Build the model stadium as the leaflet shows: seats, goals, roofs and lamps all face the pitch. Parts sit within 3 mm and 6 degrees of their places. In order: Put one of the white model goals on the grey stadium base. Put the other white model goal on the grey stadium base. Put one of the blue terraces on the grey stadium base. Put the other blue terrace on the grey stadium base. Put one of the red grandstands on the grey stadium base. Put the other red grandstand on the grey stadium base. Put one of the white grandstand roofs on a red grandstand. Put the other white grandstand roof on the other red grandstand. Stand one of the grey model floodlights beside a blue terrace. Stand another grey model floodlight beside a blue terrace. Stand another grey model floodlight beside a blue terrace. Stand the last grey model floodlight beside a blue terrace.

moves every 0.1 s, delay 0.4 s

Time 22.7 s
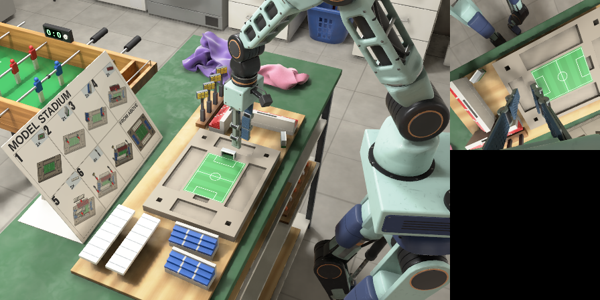C542 R513729520498600499433498426031e551595474

R533501518500530499500
R527502515500525499500
R521506512501519499500
R515510508501513499500
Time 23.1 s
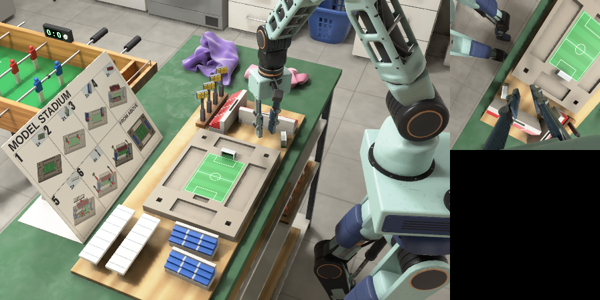C542 R530729529498600499405498470028e553593477

R507511503500507499500
R502509500
R500506500
R500503500
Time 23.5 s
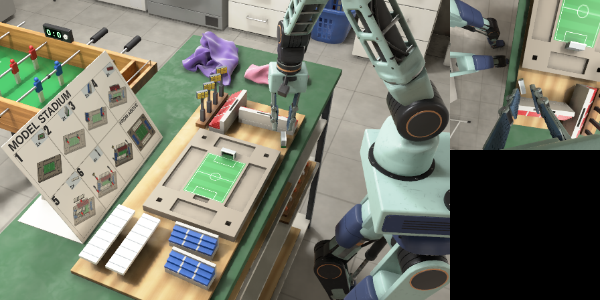C542 R539732535499600500400499500028e551594480

hold
hold
hold
R499507498
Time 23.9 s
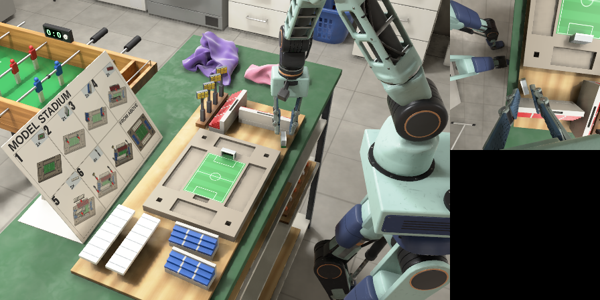C542 R540734535499600500400499502028e549596481

R499514497500499500500
R500516499
R500513500
R500508500
R500503500500500500479
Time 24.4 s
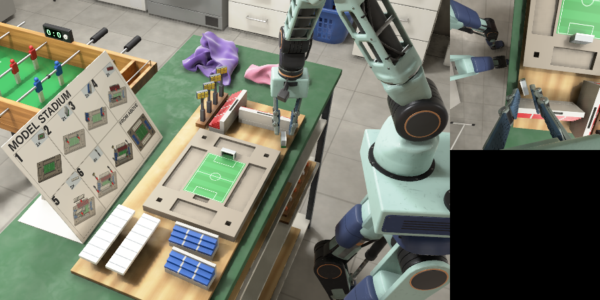C542 R539737534499600500400499502028e548597483

hold
hold
hold
hold
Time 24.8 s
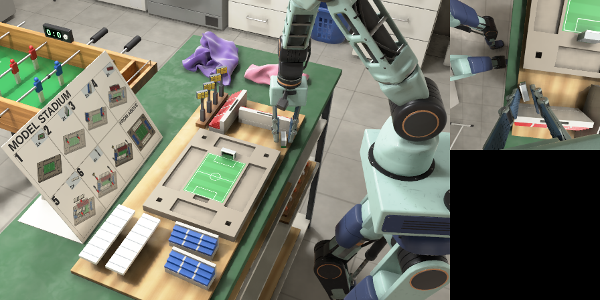C542 R539741534499600500400499501028e545599485

hold
R500499500
R500493499
R498487497500499500500
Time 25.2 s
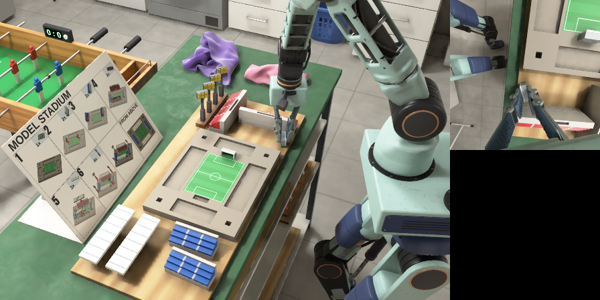C542 R539741534499600500400499502012e546599485

R490481490501494499500
R481478481501489498500
R473483472501484497500
R467491467501480497500
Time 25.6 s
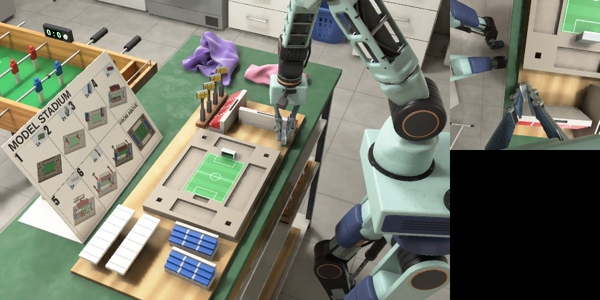C542 R539738534499600500400499501012e547597483

R463497465501479497500
R462499463501478497500e494506472
R462499463500478497500e493508474
R462499464500479497500
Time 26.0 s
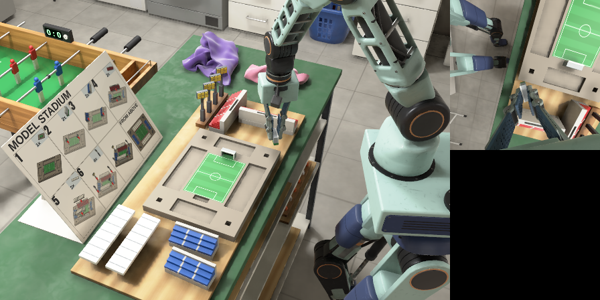C542 R528731522502600502402503478012e551594470

R463498464499479497500
R464497462499478497500
R464497462499478496500
R462498462499479496500
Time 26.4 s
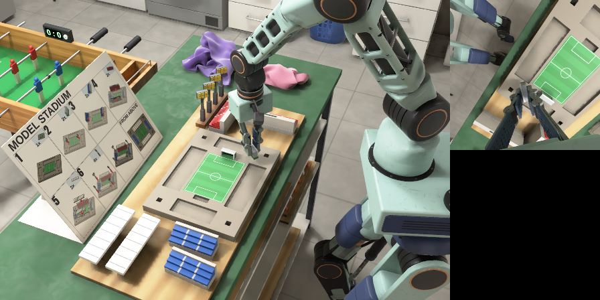C542 R512731506507600505415508448012e548598458

R463499463499479497500
R466499466499480497500
R472503473499484498500
R479508479499488498500
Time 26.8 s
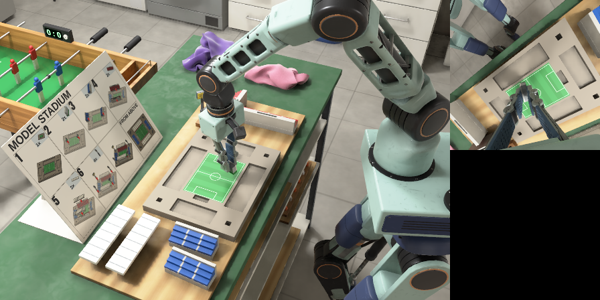C542 R496729489511599507437513423012e545602451

R489510488499493499500
R497510496
R500507500
R500504500
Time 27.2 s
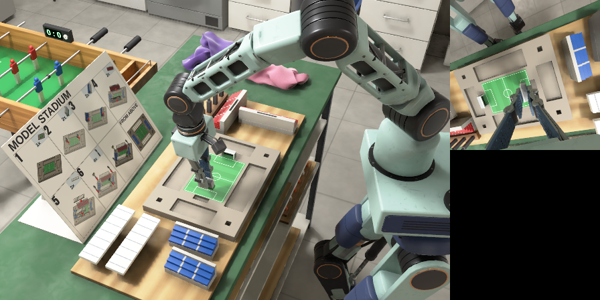C542 R484731477514599510459514410012e539609446

hold
R500501499
hold
hold
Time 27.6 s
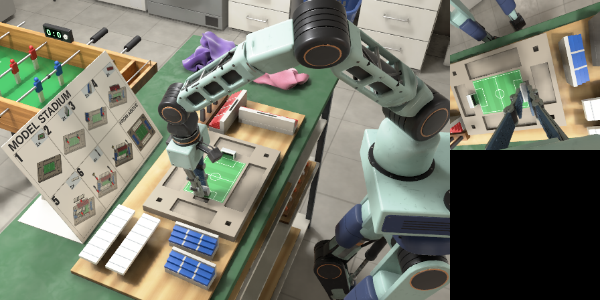C542 R483734476514599509461514409012e538610446

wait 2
R499502500499500500500
R499504499497500500500
R499506499e497503501
R500505500499500501500e498503498
R498503499499500501500
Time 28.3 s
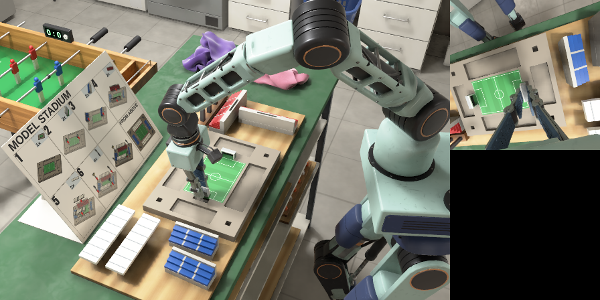C542 R483734475514599509461514409012e537611446

R497501498497500502500
R497502500496500504500
R499501501495500507500
R501502501495500509500
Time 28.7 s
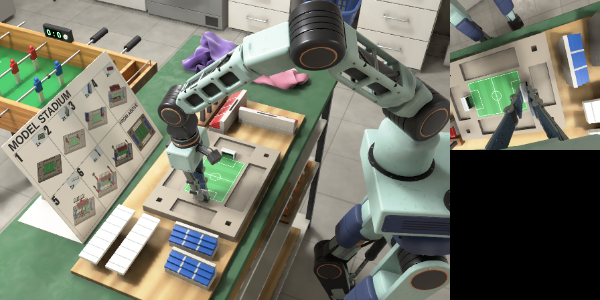C542 R482736475513599506461511409012e536612446

R501503502497500509500
R501503501499500505500
R500503500
R500503500500500500500
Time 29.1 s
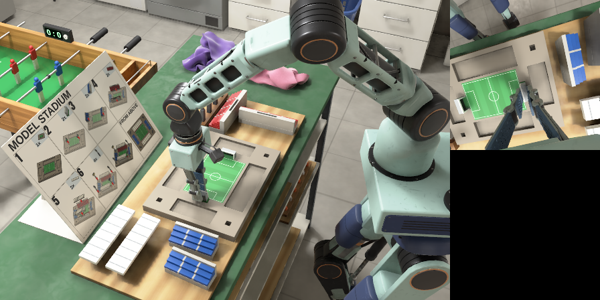C542 R482737475505600500460502408012e539607452

hold
hold
R500501500500500500514
hold
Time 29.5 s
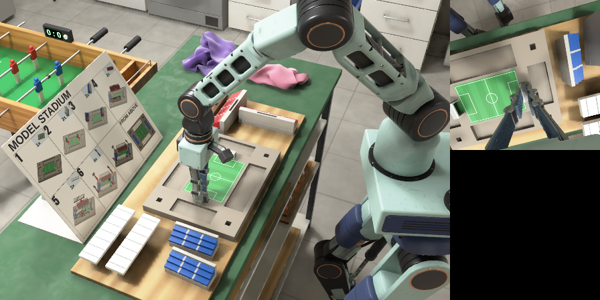C542 R483738475499600498460498408012e540606453

hold
hold
R500499500
R500494500
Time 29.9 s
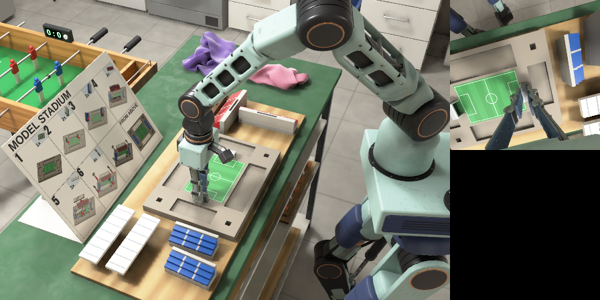C542 R483739475498600498460497408018e540606453

R500488498500499500500
R500482493500494500500
R499480486500488500540
R498484474500479500540
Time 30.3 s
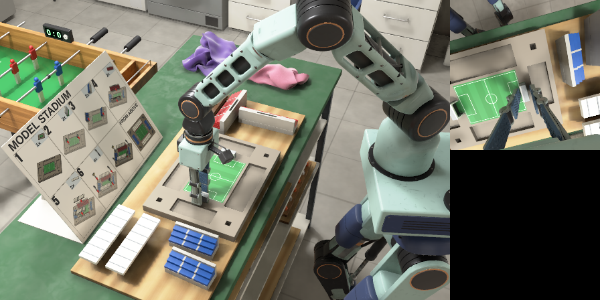C542 R483738475499600498460498408026e540605453

R497492465501471500540
R496498459501466500540
R496500455501463500540
R497500454501462500540
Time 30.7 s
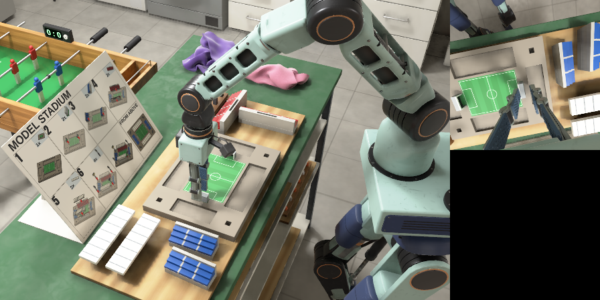C542 R482731471499600498473497404031e545601452

R498500453501462500540
R497500455500464500534e500504488
R497500458500465500500
R498501462500468500500
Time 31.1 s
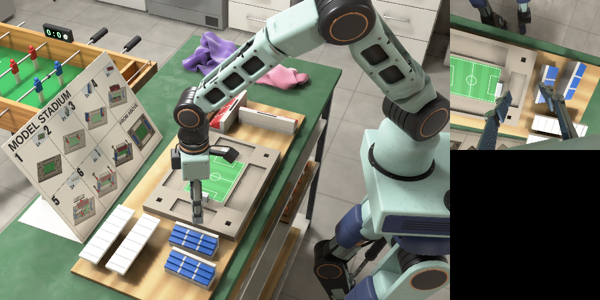C542 R481729453499600499526499403085e547601448

R498502468500473500500
R498506475500479500500
R499509482499486500500
R499511491499492500500
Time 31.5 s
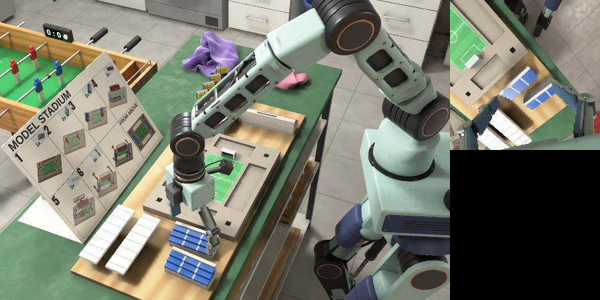C542 R480729434500600500573500431126e546603444

R499510498
R499507500
R500504500
hold
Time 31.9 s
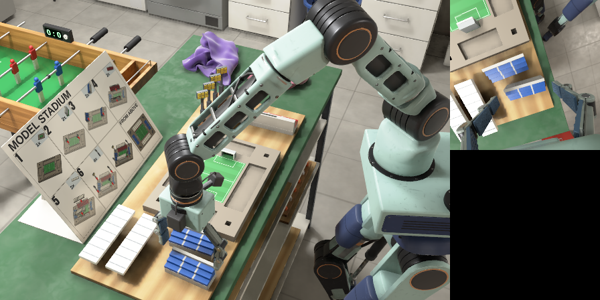C542 R480732424500600500589500455126e544607442

hold
hold
R499504501
R498509502
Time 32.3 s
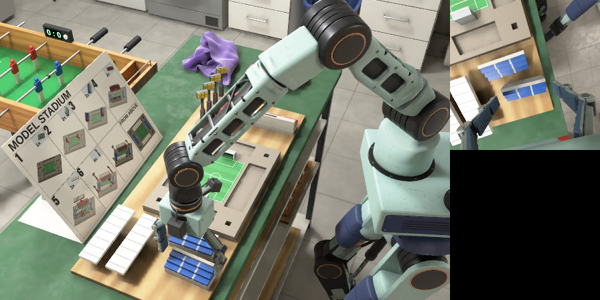C542 R479735424500600500590500456126e543607441

R498514502
R498516501
R499514500
R500509500
R501505500
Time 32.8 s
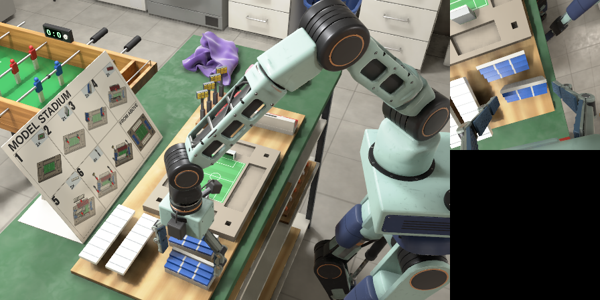C542 R479738424500600500590499455126e541609441

R501502500500500501476
hold
hold
hold
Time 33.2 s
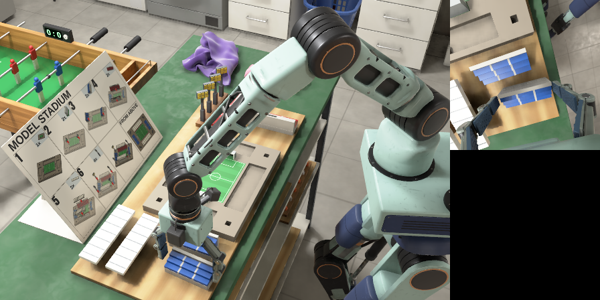C542 R479743424500600500590499455126e539612441

hold
hold
R499500500500500500500
R500494501500501500500
